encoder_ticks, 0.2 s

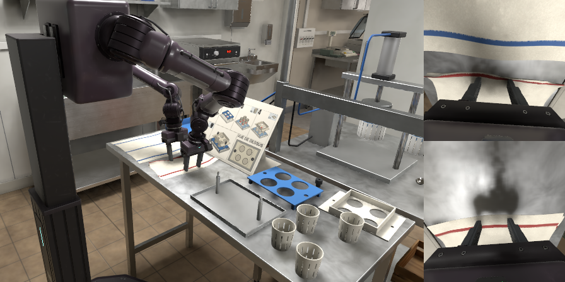R joints 63 24 -103 84 -54 -17 55, 417 -38 875, 0 18 -98, -100 2 0, 55. L joints 57 30 -94 86 -58 -19 46, 419 74 875, -1 -17 -99, 100 -2 0, 55. Torso joints 909. Base. Camera -328 -989 1501, 61 69 -39, 76 -65 4
2762,2325,882,3009,1431,1856,2678,55,2698,2395,978,3021,1390,1827,2572,55,909,0,0,2048

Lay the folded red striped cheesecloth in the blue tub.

2761,2325,882,3008,1433,1856,2677,55,2697,2395,977,3021,1392,1826,2571,55,909,0,0,2048
